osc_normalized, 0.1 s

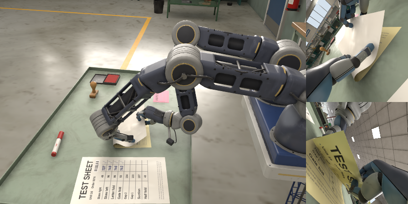R 714 -93 51, 69 -38 -62, 68 6 73, 0, tips 14 32 90, 16 42 92, 6 38 53, -8 36 47. L 795 23 -11, 0 0 -100, -11 99 0, 68, tips 87 -45 64, 23 -119 83, 4 -132 83, -14 -119 84. Camera 574 872 695, 8 -86 -50, -99 -11 4

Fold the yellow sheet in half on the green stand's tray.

[0.000, 0.000, 0.000, 0.000, 0.000, 0.000, 1.00, -0.003, -0.027, 0.009, -0.008, 0.034, 0.007, 0.000, 0.000, 0.012, 0.000, 0.000, 0.000, 0.001, 0.000, 0.004, 0.000, 0.000, 0.000, -0.65, 0.000, 0.000, 0.000, 0.000, 0.000, 0.000, 0.000, 0.000, 0.000, 0.000, 0.000, 0.000]
